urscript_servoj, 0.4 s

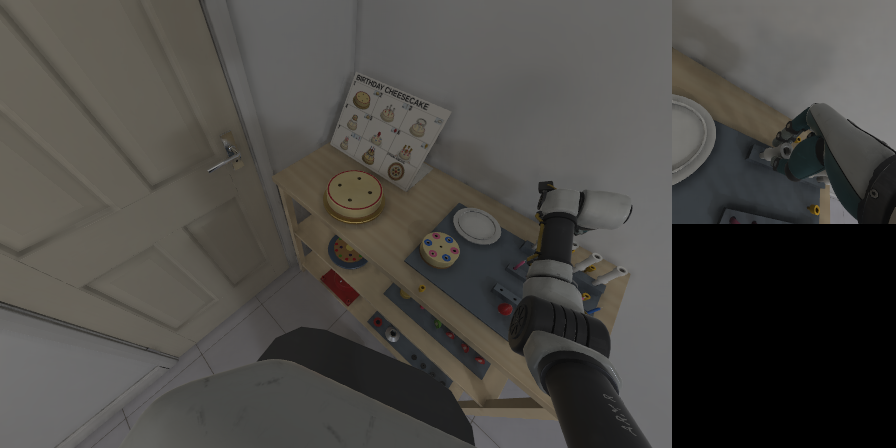R joints 46 12 50 -7 -62 25, 655 -395 113, 0 0 -100, 87 -49 0, 14, tips 15 26 124, 24 52 126, 6 56 125, -10 40 66, -22 39 60. Torso joints 462. Base. Camera 62 23 695, 55 22 -80, 37 -93 0
servoj([0.7994, 0.2067, 0.8734, -0.1156, -1.0819, 0.4333])
rq_move(219)
set_thumb([0.015, 0.026, 0.124])
set_index([0.024, 0.052, 0.126])
set_middle([0.006, 0.056, 0.125])
set_ring([-0.010, 0.040, 0.066])
set_little([-0.022, 0.039, 0.060])
set_torso([0.462])
set_base([0.000, 0.000, 0.0000])

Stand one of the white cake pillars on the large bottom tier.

servoj([0.8435, 0.1770, 1.0089, -0.1108, -1.2486, 0.3740])
rq_move(255)
set_thumb([0.016, 0.041, 0.121])
set_index([0.022, 0.047, 0.124])
set_middle([0.006, 0.052, 0.123])
set_ring([-0.010, 0.040, 0.063])
set_little([-0.021, 0.039, 0.057])
set_base([0.000, 0.000, 0.0002])
